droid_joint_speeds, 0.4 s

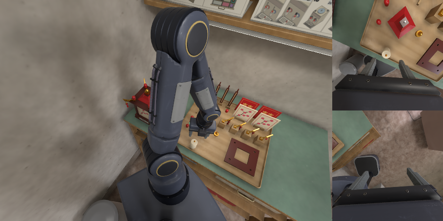R joints 27 1 0 83 -18 87 -28, 342 -464 417, 0 0 -100, 0 -100 0, 110. L joints -7 18 -19 137 -34 25 72, 290 257 143, 0 0 -100, 80 -60 0, 66. Torso joints 550. Base. Head 62 55. Camera 5 63 793, 27 51 -82, 88 -47 0

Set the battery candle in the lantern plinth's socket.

[0.00, 0.00, 0.00, 0.00, 0.00, 0.00, 0.00, 0.00, -0.04, 0.43, -0.24, 0.07, -0.18, -0.54, 0.26, 0.40, 0.000, 0.000, 0.000, 0.000, 0.00, 0.00]
